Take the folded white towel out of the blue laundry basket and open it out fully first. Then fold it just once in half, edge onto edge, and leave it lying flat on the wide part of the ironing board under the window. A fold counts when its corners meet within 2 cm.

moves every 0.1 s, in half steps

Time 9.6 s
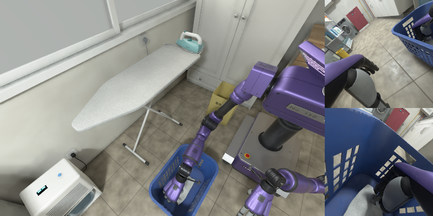C548 R522877326498600499437498422000t527559716i538584719m508584717r478588713l452591691e604779457 L646829304500600500562500578168t526518716i537318718m507317719r478316713l451319680e785789326

R515438516
R513434515
R512428517502500496500
R514420520
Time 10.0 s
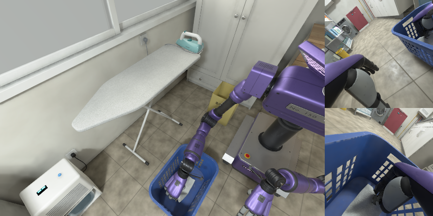C548 R525863330498600498437497422000t527559716i538584719m508584717r478588713l452591691e605779465 L646829304500600500562500578168t526518716i537318718m507317719r478316713l451319680e785789326

R516414522502500496500
R518408524502502496500
R518402524502502496500e478486516
R517398526502502496500
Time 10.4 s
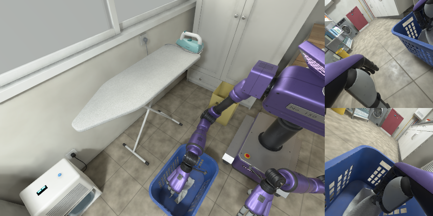C548 R529843335497600497435496424000t526559716i538584719m508584717r478588713l452591691e604778474 L646829304500600500562500578168t526518716i537318718m507317719r478316713l451319680e785789326

R515394526502502496500
R519394526502502496500i497485493
R519396526504502496500
R517394526504502496500m500494497
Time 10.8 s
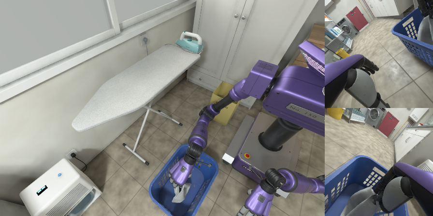C548 R532821340496600495433494426000t526560715i537586719m508585718r478588713l452591691e602777480 L646829304500600500562500578168t526518716i537318718m507317719r478316713l451319680e785789327

R515394526504502496500
R515392526502504496500t503527491
R513392525502506498500
R509392527502508498500
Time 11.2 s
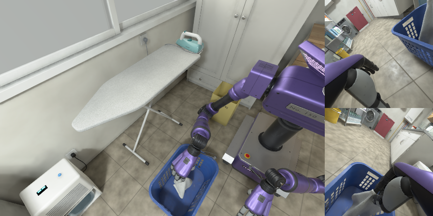C548 R535798346494600494430492429000t526561715i537587719m507585718r478588713l452591691e599774482 L646829304500600500562500578168t526518716i537318718m507317719r478316713l451319680e786789327

R504392524502510500500
R500392524502512500500
R500392524502514500500
R496388524502516500500
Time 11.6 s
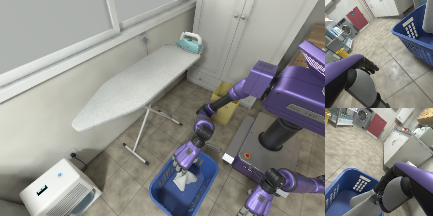C548 R536776351491599492424488436000t526561715i537587719m507585718r478588713l452591691e594772478 L646829304500600500562500578168t526518716i537318718m507317719r478316713l451319680e786789327

R496388524502516502500
R496390524502516502500
R496390524502516502500
R494390523502516502500
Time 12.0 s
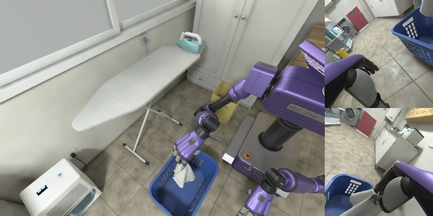C548 R534753356488599491417485447000t526562715i537587719m507585718r478588713l452591691e586767469 L646829304500600500562500578168t526518716i537318718m507317719r478316713l451319680e786789327

R494388523502518504500
R496396522500516502500e448452440
R499432514502510500500
hold
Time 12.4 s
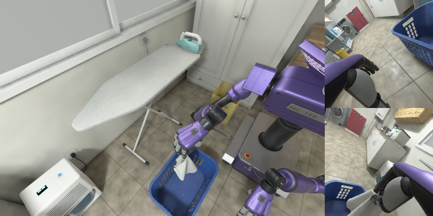C548 R533733360484598491412481457000t525562715i537587719m507586718r478588713l452591691e577759459 L646828304500600500562500578168t526518716i537318718m507317719r478316713l451319680e786789327

hold
hold
hold
hold
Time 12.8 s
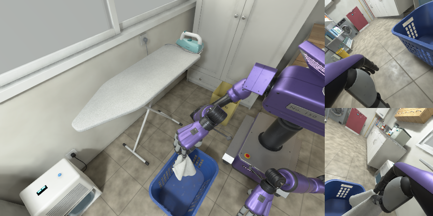C548 R533733360484598492412483457000t525562715i537587719m507586718r478588713l452591691e576758458 L646829304500600500562500578168t526518716i537318718m507317719r478316713l451319680e786789327

hold
hold
hold
hold
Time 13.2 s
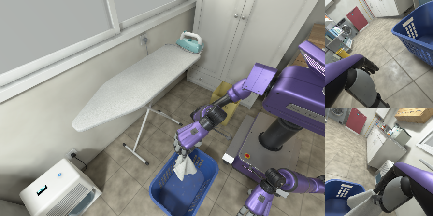C548 R533734360485599492412483456000t525562715i537587719m507586718r478588713l452591691e576758458 L646829304500600500562500578168t526518716i537318718m507317719r478316713l451319680e786789327

hold
hold
hold
hold
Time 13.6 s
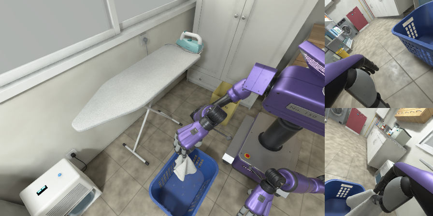C548 R533734360485599492412483456000t525562715i537587719m507586718r478588713l452591691e576758458 L646829304500600500562500578168t526518716i537318718m507317719r478316713l451319680e786789327

hold
hold
hold
hold
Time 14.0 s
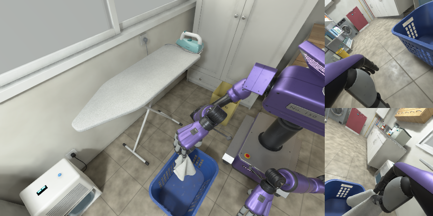C548 R533734360484599492412483456000t525562715i537587719m507585718r478588713l452591691e576758458 L646829304500600500562500578168t526518716i537318718m507317719r478316713l451319680e786789327

hold
hold
hold
hold
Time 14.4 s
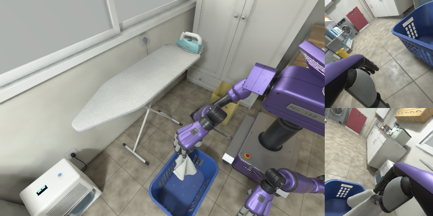C548 R533734360484599492412483456000t525562715i537587719m507585718r478588713l452591691e576758458 L646829304500600500562500578168t526518716i537318718m507317719r478316713l451319680e786789327

hold
hold
hold
hold
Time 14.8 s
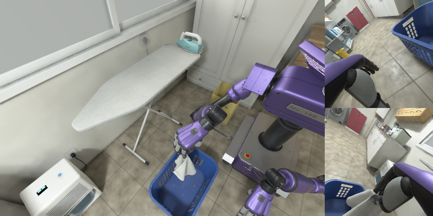C548 R533734360484599492412483456000t525562715i537587719m507585718r478588713l452591691e576758458 L646829304500600500562500578168t526518716i537318718m507317719r478316713l451319680e786789327

hold
hold
hold
hold
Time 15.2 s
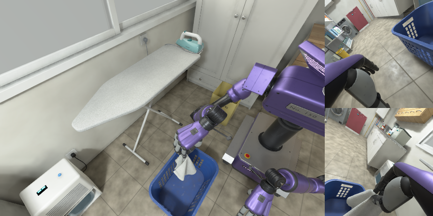C548 R533734360484599492412483456000t525562715i537587719m507585718r478588713l452591691e576758458 L646829304500600500562500578168t526518716i537318718m507317719r478316713l451319680e786789327

hold
hold
hold
hold
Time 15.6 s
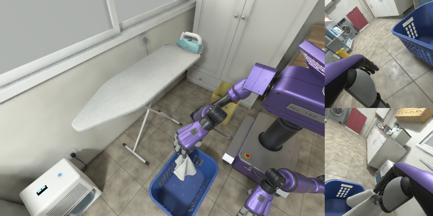C548 R533734360484598492412483456000t525562715i537587719m507585718r478588713l452591691e576758458 L646829304500600500562500578168t526518716i537318718m507317719r478316713l451319680e786789327

hold
hold
hold
hold
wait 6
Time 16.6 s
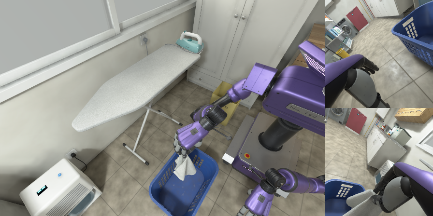C548 R533734360484599492412483456000t525562715i537587719m507585718r478588713l452591691e576758458 L646829304500600500562500578168t526518716i537318718m507317719r478316713l451319680e786789327

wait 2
E498498
E481483
E453458
E426434
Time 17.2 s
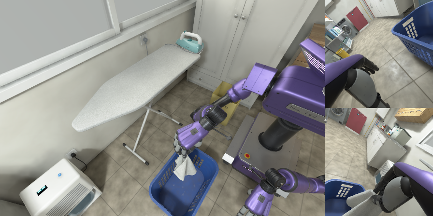C548 R533734360485599492412483456000t525562715i537587719m507585718r478588713l452591691e576758458 L646829304500600500562500578168t526518716i537318718m507317719r478316713l451319680e786789327

E414423
E426434
hold
hold
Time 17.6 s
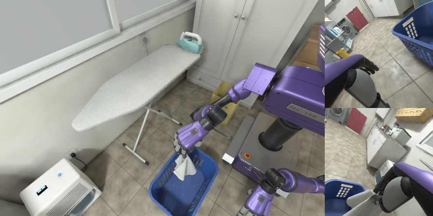C548 R533734360484599492412483456000t525562715i537587719m507585718r478588713l452591691e576758458 L646829304500600500562500578168t526518716i537318718m507317719r478316713l451319680e786789327

hold
hold
hold
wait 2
R501494502 L500496500
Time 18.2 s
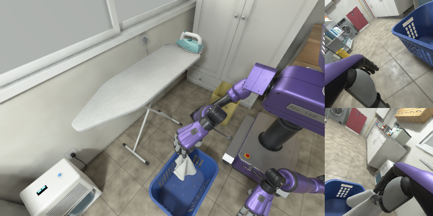C548 R533734360485599492412483456000t525562715i537587719m507585718r478588713l452591691e576758458 L646829304500600500562500578168t526518716i537318718m507317719r478316713l451319680e786789327

R501490502 L500492500e496496508
R500482500e508494493 L500484500e495490518
R502474499e512488492 L500476500e495484525
R503468501498500501500e513480494 L499470498498500501500e495476525
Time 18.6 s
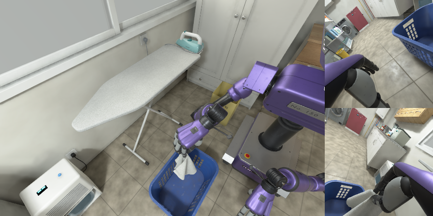C548 R533730360484598492412483456000t525562715i537587719m507585718r478588713l452591691e577756457 L646825303500600501563500578168t526518716i537318718m507317719r478316713l451319680e785787330

R503464501e514474498 L500466500e495470523
R503458501e514466498 L500458500e495462523
R503452501e513458494 L500452500e495456523
R501446502e510454493 L500448500e494454521
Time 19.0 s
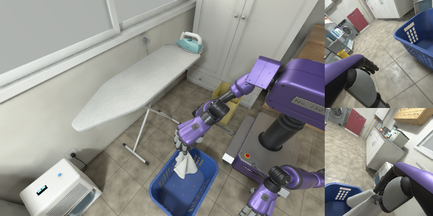C548 R533720360484598491412482456000t525562715i537587719m507585718r478588713l452591691e579748457 L646816303500600500563500578168t526518716i537318718m507317719r478316713l451319680e785780335

R501442502e508452491 L500444500e491454519
R503444501e508454491 L501446502498500501500e491454518
R503450501e511458496 L501452502e494454514
R503454501e512460498 L502454499e493454511
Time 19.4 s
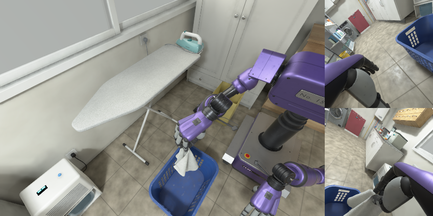C548 R533710360484598492412482456000t525562715i537587719m507585718r478588713l452591691e580738456 L646805303500600500563500578168t526518716i537318718m507317719r478316713l451319680e784770339

R501458502501500502500e513460500 L502458499e494454508
R501452502e510458499 L500452500e492454509
R501454502e511460501 L501456502e494454508
R503454501e512458498 L501456502e492454509
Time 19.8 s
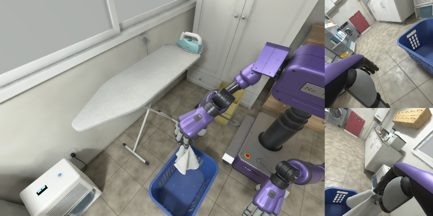C548 R533700360484598492412482456000t525562715i537587719m507585718r478588713l452591691e582728456 L646796303500600500563501578168t526518716i537318718m507317719r478316713l451319680e784761342

R503454501e512458498 L501456502e492454509
R501454502e510458499 L501454502e492454507
R501456502e510460499 L501458502e493454504
R503458501498500501500e512460498 L501460502e493454504
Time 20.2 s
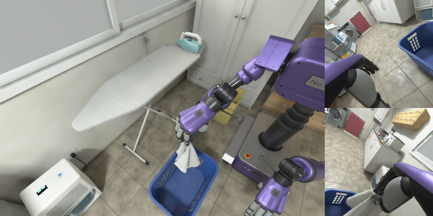C548 R533691360484598492412482456000t525562715i537587719m507585718r478588713l452591691e584719457 L646787303500600500563501578168t526518716i537318718m507317719r478316713l451319680e784751344

R503454501e510458497 L503454501e491454505
R501454502e509458495 L503454501e491454505
R501456502e509458495 L503458501e493454504
R503458501e509458495 L501460502e491454505
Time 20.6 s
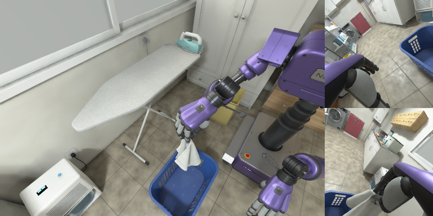C548 R533683360484598492412482456000t525562715i537587719m507585718r478588713l452591691e586710457 L646778303500600500563501578168t526518716i537318718m507317719r478316713l451319680e784742346

R503456501e509458495 L500458500e491454505
R503456501e509458495 L501456502e490454503
R501460502e509458495 L503458501e492454502
R501456502e508456493 L501454502e490454503
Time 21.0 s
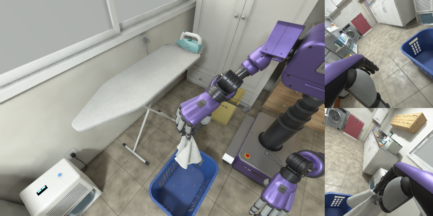C548 R533674360484598492412482456000t525561715i537587719m507585718r478588713l452591691e587701457 L646769303500600500563501578168t526518716i537318718m507317719r478316713l451319680e784733348

R503454501e506456494 L500456500e489452504
R503454501e506456494 L501458502e489452504
R501458502e508458493 L503458503e490454503
R501458502500500500500e508458493 L503458501e490454503
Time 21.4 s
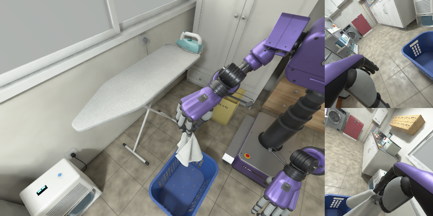C548 R533665360484598492412482456000t525561715i537587719m507585718r478588713l452591691e589692457 L646760303500600500563501578168t526518716i537318718m507317719r478316713l451319680e784724350

R503456503e508456491 L503456501e489454504
R503458503e508458493 L501460502e488454502
R501458502e506458492 L501460502e488454502
R501458502e506458492 L503460501e488454502
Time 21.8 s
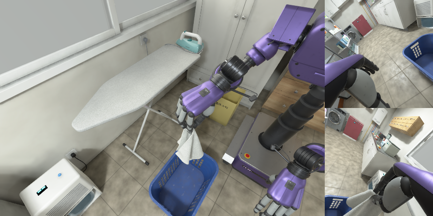C548 R533657360484598492412482456000t525561715i537587719m507585718r478588713l452591691e590684458 L646752303500600500563500578168t526518716i537318718m507317719r478316713l451319680e784715352

R503456501e505456490 L503456501e489454504
R503456501e507456489 L503456501e487454504
R503458501e508458491 L501458502500500500500e486454502
R503460501500500500500e508458491 L501460502e486454502
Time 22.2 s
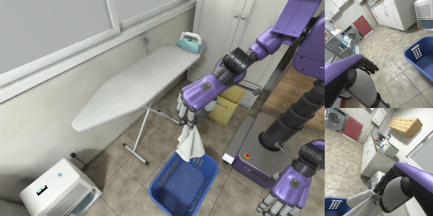C548 R533648360484598492412482456000t525561715i537587719m507585718r478588713l452591691e591675457 L646744303500600500563500578168t526518716i537318718m507317719r478316713l451319680e784706354

R503458501e507458489 L501458502e486454502
R501456502e507458489 L501458502e487454504
R501454504e507456487 L503458501e485454505
R501458504e507458489 L503460501e485454507
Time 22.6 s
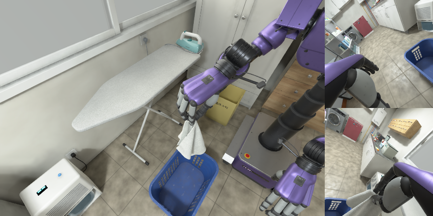C548 R533640360484598492412482456000t525561715i537587719m507585718r478588713l452591691e593667457 L646735303500600500563500578168t526518716i537318718m507317719r478316713l451319680e783697357

R503462501e510460491 L503462503e487454506
R503470501e513464494 L501470504e487454506
R503476501e510470493 L501476504e487462506
R501482502e507482487 L501482502e485476505
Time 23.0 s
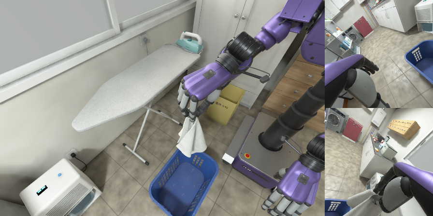C548 R533634360484598492412482456000t525561715i537587719m507585718r478588713l452591691e595659457 L646729304500600500563500578168t526518716i537318718m507317719r478316713l451319680e783688360

Re506492486 L503488501e485486505
R503494501500500500500 Le484492501
hold
hold
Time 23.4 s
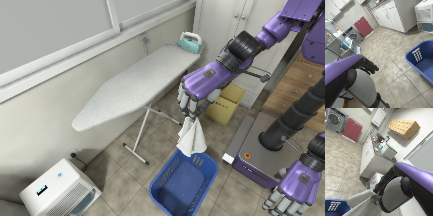C548 R533634360484598492412482456000t525561715i537587719m507585718r478588713l452591691e596659457 L646729304500600500563500578168t526518716i537318718m507317719r478316713l451319680e783687362

hold
hold
hold
hold
R501486502e505490482 L500488500e495484451
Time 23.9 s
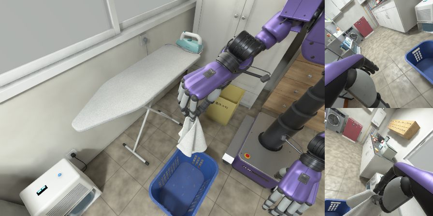C548 R533633360484598492412482456000t525561715i537587719m507585718r478588713l452591691e596659457 L646729304500600500563500578168t526518716i537318718m507317719r478316713l451319680e783687363

R501472502e510478478 L500472500e505468417
R503456501e511462475 L501456496e505448402
R505446503e509454474 L502448499e501438403
R503442503e506450473 L502444499e498434406
